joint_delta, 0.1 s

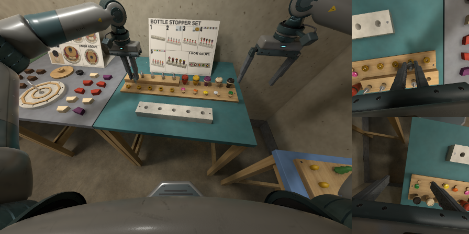R joints 111 57 -97 105 -77 97 -125, 566 -356 149, 0 1 -100, 13 99 1, 128. L joints 100 36 -92 88 -83 94 -135, 668 216 101, 1 1 -100, 13 99 1, 21. Torso joints 581. Base. Camera 129 -1 471, 59 0 -80, 0 -100 0

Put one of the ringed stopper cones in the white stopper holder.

R500500500501499500500500 L504518510632519497616479 B500500500
